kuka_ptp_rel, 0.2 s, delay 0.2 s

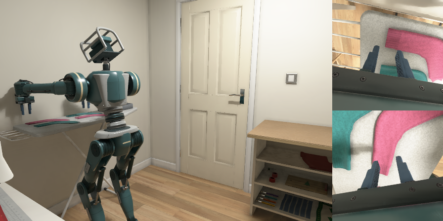R joints 90 28 -89 90 -91 91 -57, 493 -100 970, 1 -1 -100, -87 -49 0, 36. L joints 89 41 -87 63 88 -92 27, 581 327 969, -1 1 -100, 8 -100 -1, 36. Torso joints 399. Base. Camera -1297 898 1286, 65 -74 -18, -75 -66 0

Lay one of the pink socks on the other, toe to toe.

R: PTP_REL {A1 0.10, A2 -9.37, A3 -0.12, A4 -7.37, A5 -0.09, A6 -0.05, A7 -1.00}
L: PTP_REL {A1 -0.09, A2 -0.20, A3 0.10, A4 -0.57, A5 0.30, A6 -0.22, A7 -0.36}
